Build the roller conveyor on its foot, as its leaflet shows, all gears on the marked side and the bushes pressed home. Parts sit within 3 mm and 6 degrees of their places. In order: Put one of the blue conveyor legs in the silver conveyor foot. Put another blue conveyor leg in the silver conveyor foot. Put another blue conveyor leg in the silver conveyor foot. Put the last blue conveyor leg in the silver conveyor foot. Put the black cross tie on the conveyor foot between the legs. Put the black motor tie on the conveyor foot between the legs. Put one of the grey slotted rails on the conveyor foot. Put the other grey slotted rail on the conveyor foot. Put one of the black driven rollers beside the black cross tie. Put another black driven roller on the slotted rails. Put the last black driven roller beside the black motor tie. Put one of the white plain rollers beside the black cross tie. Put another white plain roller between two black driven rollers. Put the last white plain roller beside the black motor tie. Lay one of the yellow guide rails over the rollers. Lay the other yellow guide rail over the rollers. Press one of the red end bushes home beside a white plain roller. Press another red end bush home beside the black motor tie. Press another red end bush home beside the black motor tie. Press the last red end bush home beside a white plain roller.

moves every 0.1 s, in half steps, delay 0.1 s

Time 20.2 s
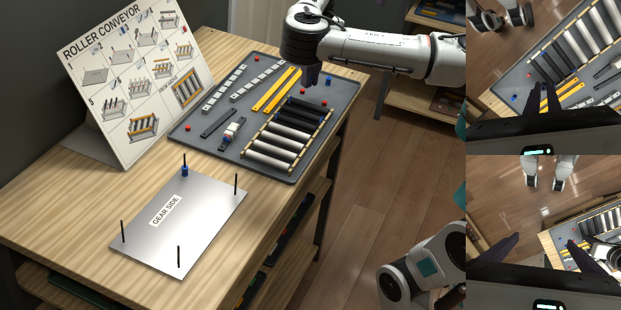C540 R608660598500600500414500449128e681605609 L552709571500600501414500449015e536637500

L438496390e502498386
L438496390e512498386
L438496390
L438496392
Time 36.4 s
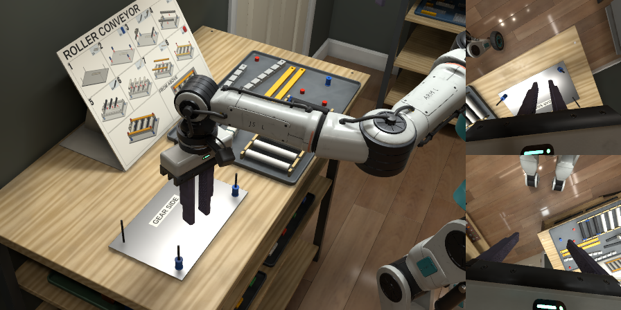C540 R608660598500600500414500449128e681604609 L490705453500600498427499432028e560641430

L568502614495518491500
L568502614495518491500
L569502616495520491500e472502529
L569502616496520493500
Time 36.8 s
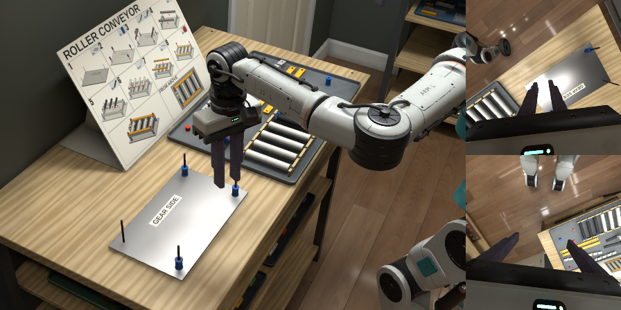C540 R608660598500600500414500449128e681604609 L504705477504600492418499443028e558640431

L568502614494520494500
L566504615494520494500
L566504615494520494500
L565504611492518494500
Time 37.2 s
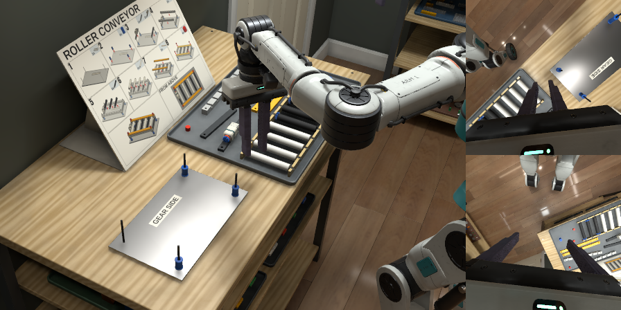C540 R608660598500600500414500449128e681605609 L519706503506599486410499456028e549639442

L565506611492518494500
L565506611494520496500
Re500500500 L563504612494520496500e466492613
L563504612492518496500
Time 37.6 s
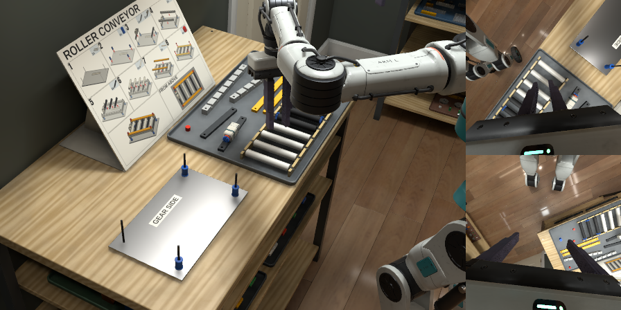C540 R608660598500600500414500449128e681605609 L533707527506598479405500470028e538638464

L561504612493518498500
L563506612493520498500
L563506612493520498500
L563506612495518497500e526500635
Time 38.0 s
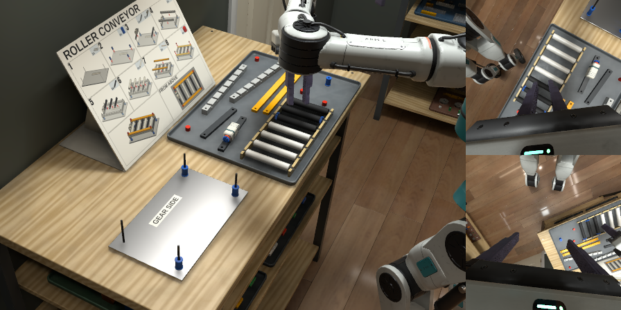C540 R608660598500600500414500449128e681605609 L546708552504596471401500484028e535637493

L562504610496518499500e538500631
L560506611496516501500e551504626
L562510614498512501500e564506622
L560514611498508501500e576508612
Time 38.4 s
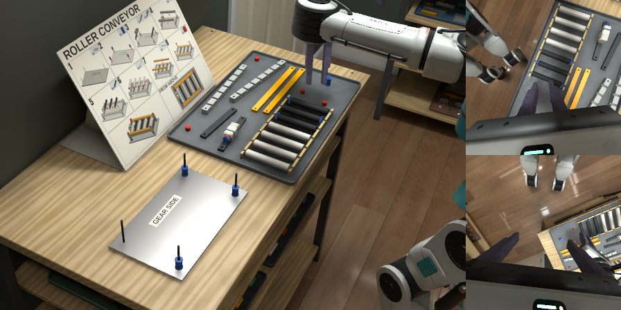C540 R608660598500600500414500449128e681604609 L560709577501594466400500497028e543638523

L555522602
L542526581
L527524554
L511516528
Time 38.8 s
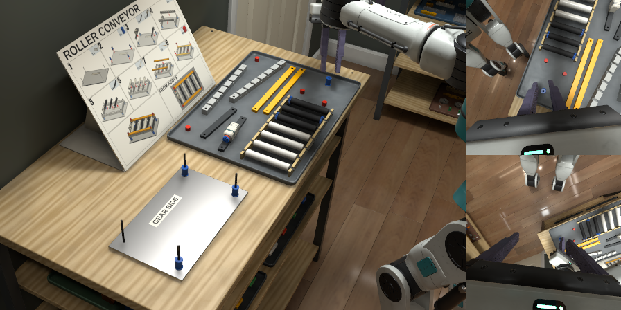C540 R608660598500600500414500449128e681605609 L572714597500593464400500499028e560641545

L501508510
L499502503
L498500501502500499500
hold
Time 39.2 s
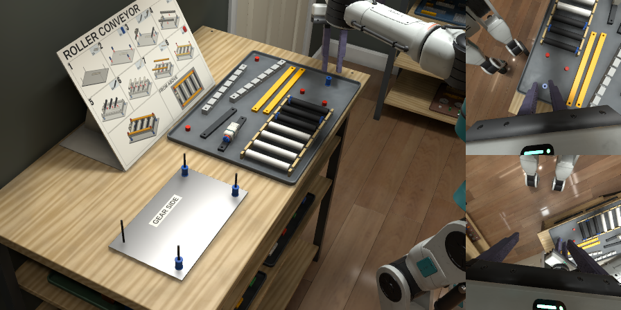C540 R608660598500600500414500449128e681605609 L573715599500594465400500499028e564643548

hold
L500500500
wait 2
L497508499
L497518497
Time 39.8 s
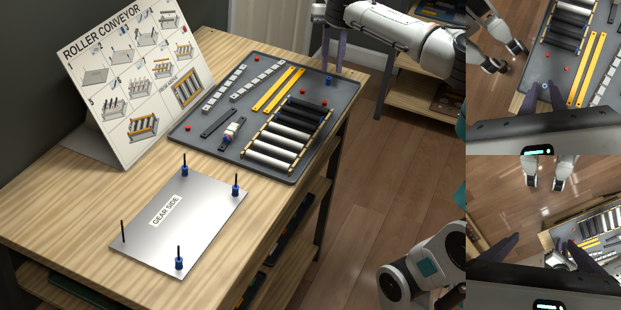C540 R608660598500600500414500449128e681605609 L572716599500594466400500499028e564643548

L497534497
L497542499
L498536501
L500524500
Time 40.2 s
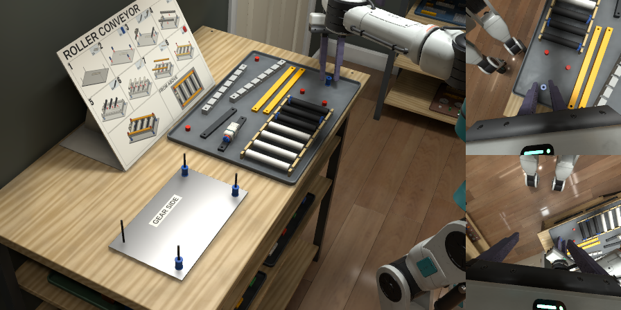C540 R608660598500600500414500449128e681605609 L572723599500594466400500499028e564646548

L500512500
L500504500
hold
hold
L500500500500500500472
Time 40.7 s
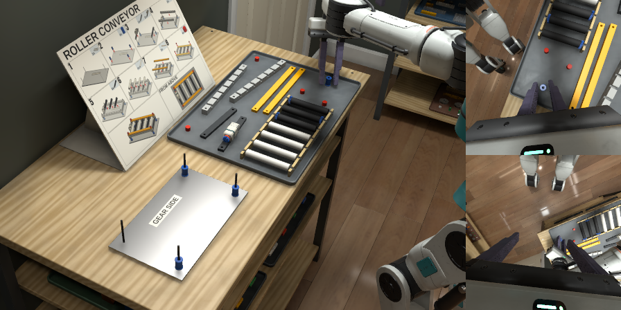C540 R608660598500600500414500449128e681605609 L572725599500594466400500499028e565648548

hold
hold
hold
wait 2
L500494500
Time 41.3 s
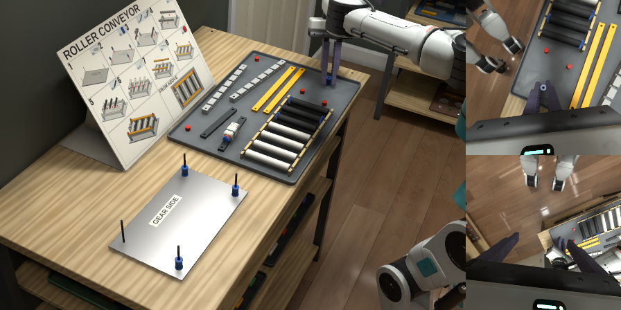C540 R608660598500600500414500449128e681605609 L572725599500594466400500499015e565648548

L500484500
L500466500
L497442497e487466492
L481432475e466460474
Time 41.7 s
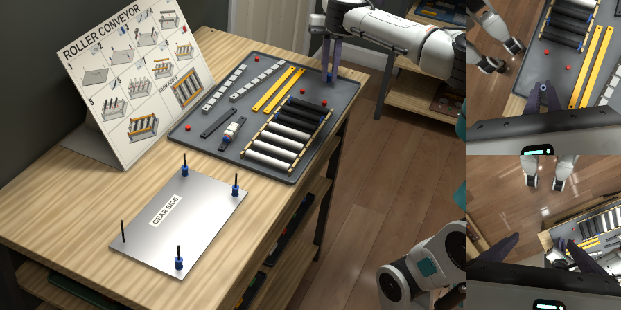C540 R608660598500600500414500449128e681605609 L572722599500594466400500499015e564646548

Re501492502 L454440439499504498500e437462443
L431460414499508498500
L422484400497514499500
L419492398497522499500
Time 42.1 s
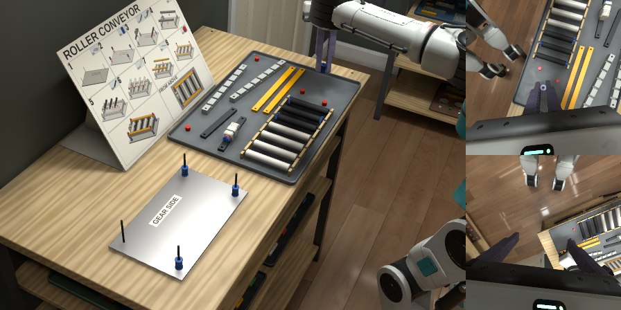C540 R608660598500600500414500449128e681604609 L563709587499594467400500503015e551638536

Re499500498 L419496397498526501500e447488400
L417496397498528501500e455488399
L417496397498528501500e465492396
L417496397498528501500e474492391
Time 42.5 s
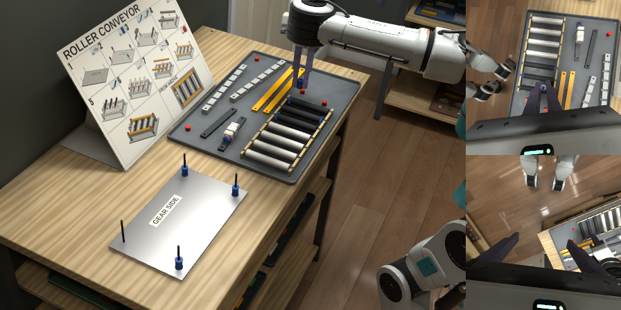C540 R608660598500600500414500449128e681604609 L545708565493594468402500521015e539636513

L417496399498528501500
L417494399497526499500
L417496399498526501500
L418496401498528501500
